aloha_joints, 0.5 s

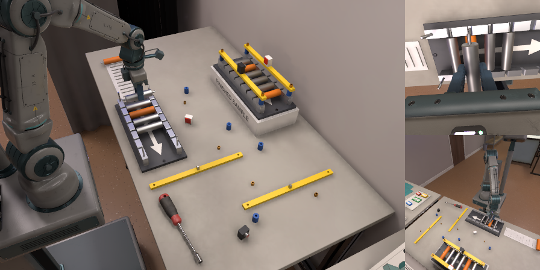R joints -24 11 8 120 -2 49 32, 402 208 122, 0 1 -100, 1 -100 -1, 25. Torso joints 480. Base. Camera 234 -697 843, 29 63 -72, 91 -41 1
[-0.415, 0.194, 0.144, 2.090, -0.030, 0.856, 0.565, 0.23, 0.480, 0.000, 0.000, 0.000]

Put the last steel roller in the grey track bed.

[-0.207, 0.138, 0.032, 2.265, -0.005, 0.740, 0.233, 0.00, 0.480, 0.000, 0.000, 0.001]
